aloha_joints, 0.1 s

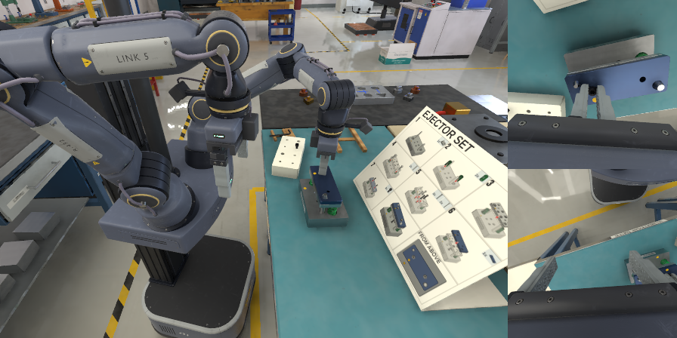R joints -18 -10 -1 103 -19 93 17, 302 -243 281, 0 0 -100, 0 100 0, 110. L joints 8 60 66 84 -64 92 -118, 482 16 111, 0 0 -100, -5 -100 0, 12. Torso joints 479. Base. Camera 433 -616 589, -19 76 -62, 97 22 -2
[0.142, 1.040, 1.160, 1.459, -1.121, 1.599, -2.062, 0.11, -0.313, -0.179, -0.015, 1.796, -0.337, 1.629, 0.296, 1.00, 0.479, 0.000, 0.000, 0.000]

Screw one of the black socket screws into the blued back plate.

[0.160, 1.079, 1.216, 1.460, -1.168, 1.639, -2.593, 0.00, -0.312, -0.179, -0.015, 1.798, -0.338, 1.627, 0.296, 1.00, 0.480, 0.000, 0.000, 0.000]
